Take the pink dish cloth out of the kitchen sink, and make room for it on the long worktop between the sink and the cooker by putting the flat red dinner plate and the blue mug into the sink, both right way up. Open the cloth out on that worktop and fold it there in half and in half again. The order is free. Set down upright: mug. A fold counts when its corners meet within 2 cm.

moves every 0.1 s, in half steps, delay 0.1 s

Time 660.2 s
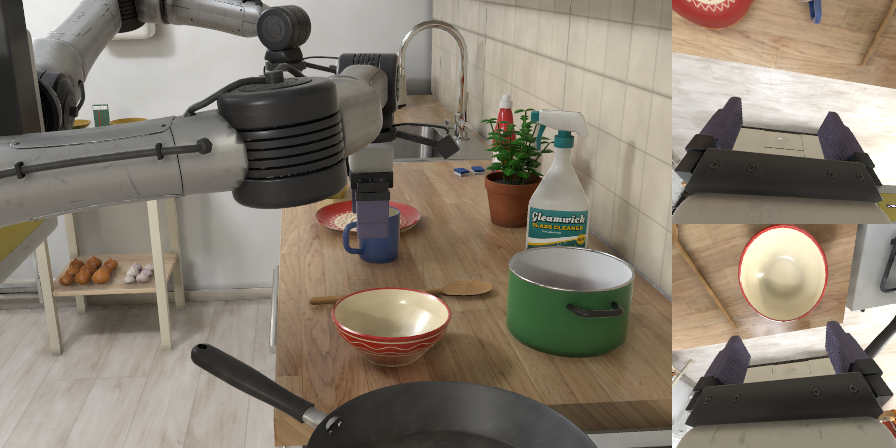C519 R512580484500600500503500400094e490535405 L480570578500600500503500400094e403511603

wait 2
R496500504502502502500
R491500510506504504500e500498500
R487498515510506507500e500496500
R481496521515510511500e500494498
R474496527519512515500e500496496
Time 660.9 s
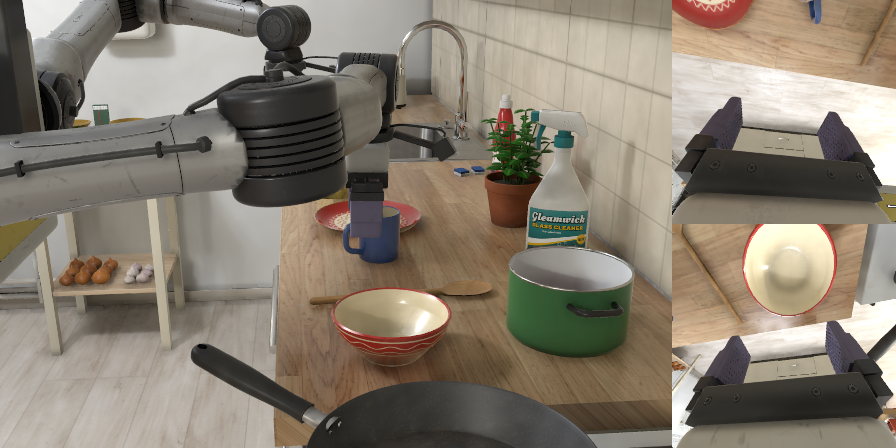C519 R509580487496600506499506400094e490535405 L480570578500600500503500400094e403511603

R470492532521516517500e500492498
R466488540523520521500e498488496
R461482544526524528500e498488496
R459476546528528532500e500492498
R459468550528532536500e498490494
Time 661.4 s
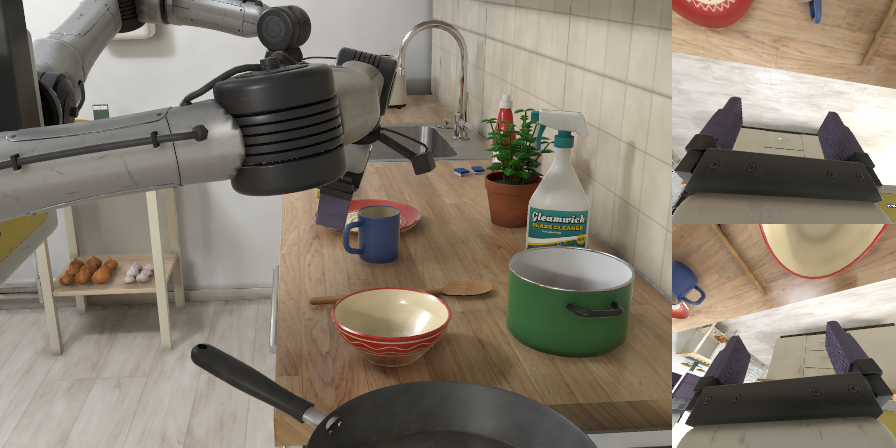C519 R500577497479593530477525406094e490532404 L480570578500600500503500400094e403511603

R461462554530538542500e498488494
R463454554529542546500e498486494
R469446552527546552500e498486492
R479440553527550558500e498486494
R491434550524556562500e498486494
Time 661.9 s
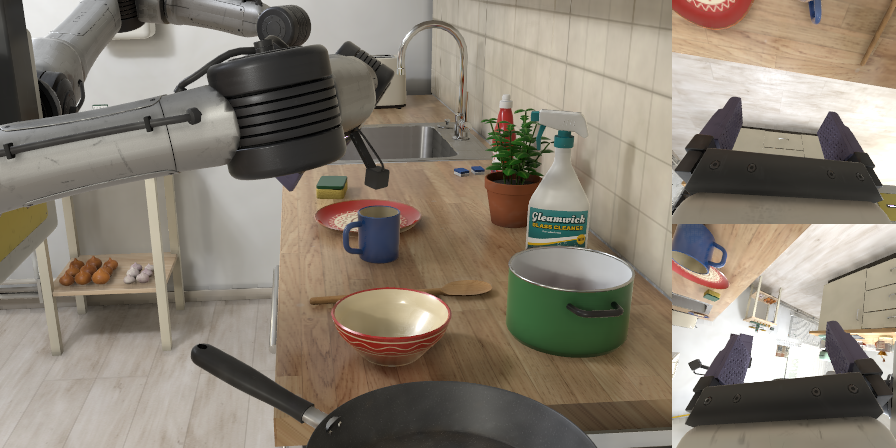C519 R490564512463567564432527432094e489528403 L480569578500600500503500400094e403511603

R503432546522558565500e497484490
R518434539522560571500e497484490
R534440532520564575500e497484490
R549448525515566577500e497486490
R563456514513570579500e497486490
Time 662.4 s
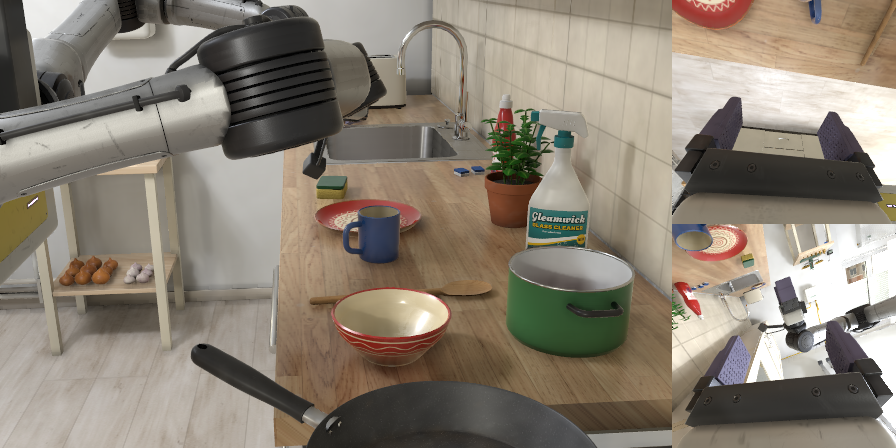C519 R495547523478530593404476485094e488524401 L480570578500600500503500400094e403511603

R576466501513572583500e497486488
R587480487515574585500e497486488
R598494472515576585500e497488486
R601508456515578585500e499496484
R598522440515580587500e499500480
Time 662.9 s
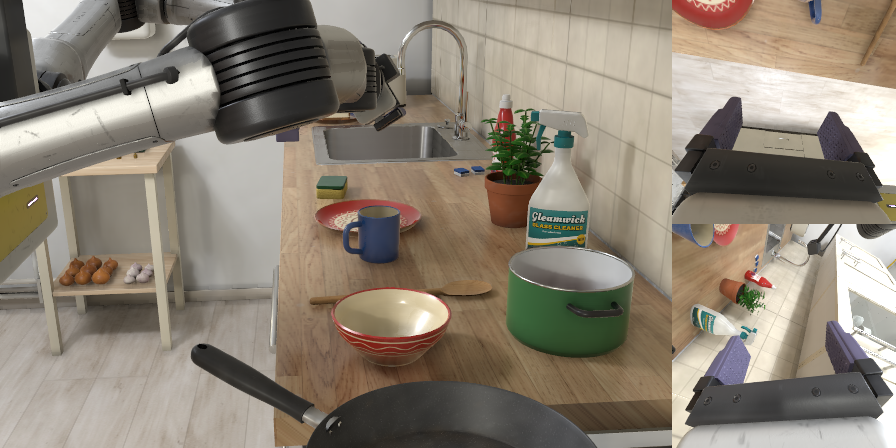C519 R518541520529519594459414530094e488519398 L480570578500600500503500400094e403511603

R593534425517582587500
R583542415517584583500
R568550406515582581500
R552556399515582579500
R536560396513580577500e501512478
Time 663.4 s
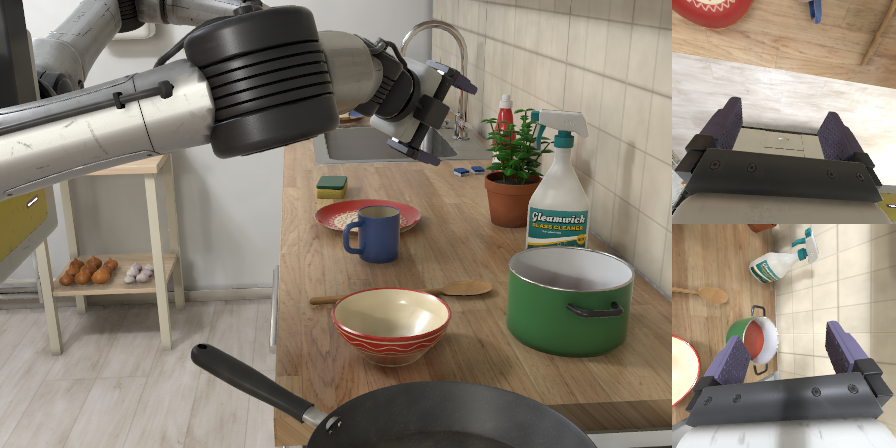C519 R540552497566548558553416509094e488521392 L480570578500600500503500400094e403511603

R518562399512578573500e499510476
R504558402508574567500
R491554407504568562500
R481548413503564558500
R475542420501558554500
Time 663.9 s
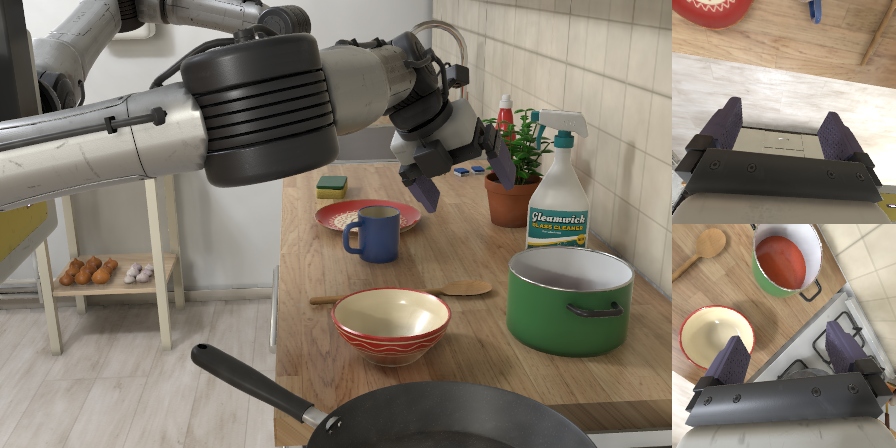C519 R542568470550584521580465451094e488525385 L480570578500600500503500400094e403511603

R472534428499552550500
R472526438497546544500
R473520448496538538500
R475514456494532532500
R478510465494526528500
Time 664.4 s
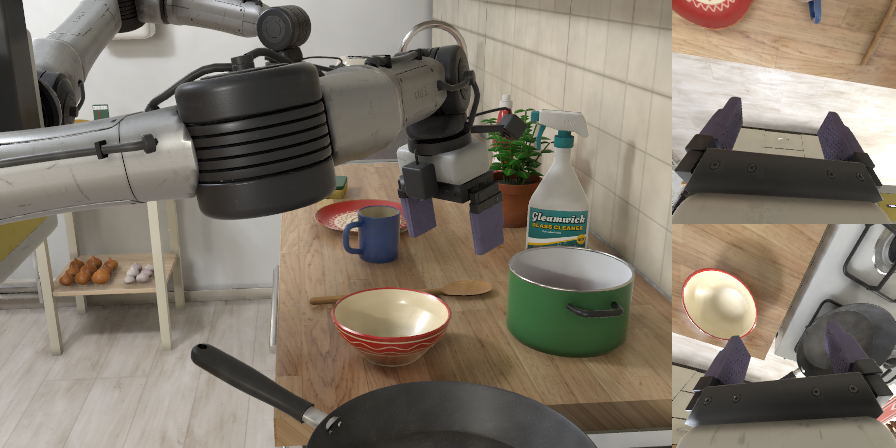C519 R534576452515599504559494419094e488529379 L480570578500600500503500400094e403511603

R482506473497518522500e501518490
R485504481497512514500e500514492
R491504489498508508500
R496502496500504504500
hold
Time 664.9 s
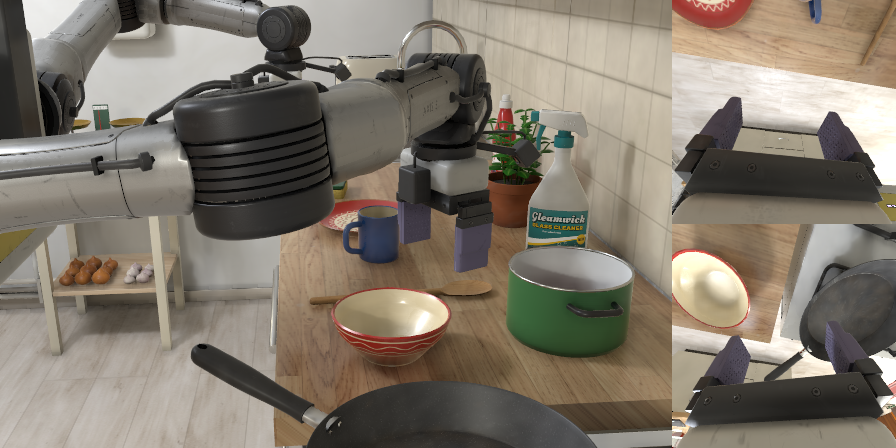C519 R530577446500600500547500412094e487532377 L480570578500600500503500400094e403511603

hold
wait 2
L500502502498498500500
L498502502498496498500
L498504504496492496500
L498506504494490494500e484514507
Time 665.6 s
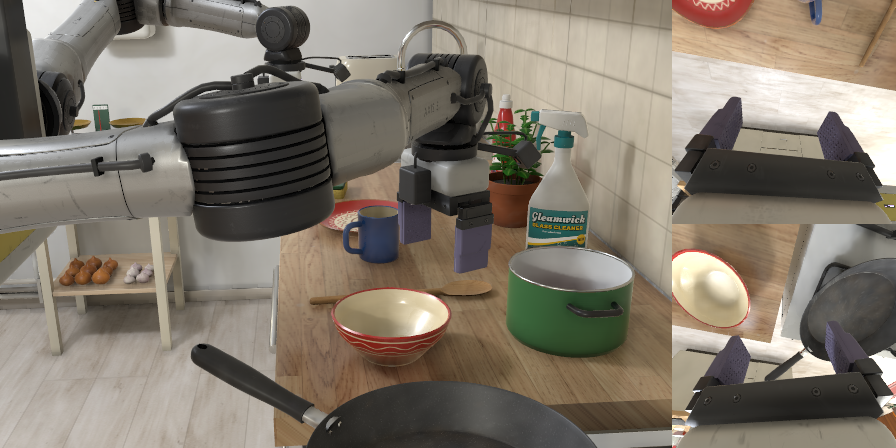C519 R530577446500600500547500412094e487532377 L480570578501600499506499400094e403512603

L500506504492488494500
L498508504490486493500
L500512504488484491500e477528511
R500500500 L502514500488482491500e479530511
L504516496486480491500e481536511
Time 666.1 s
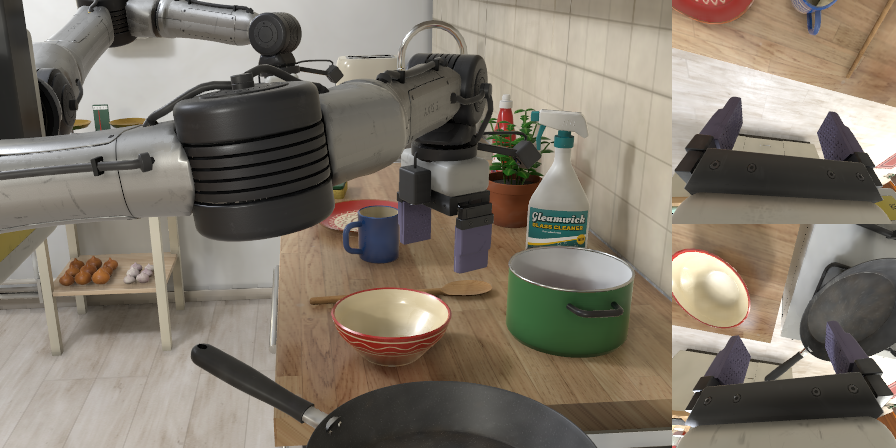C519 R530577446500600500547500412094e487532377 L479572579509599491519489402094e398518606

L506518492483480489500e481544511
L511518487481482489500e485550511
L515518481481482489500e493552510
L520520473479482491500e500552508
L524518463477482491500e508558506
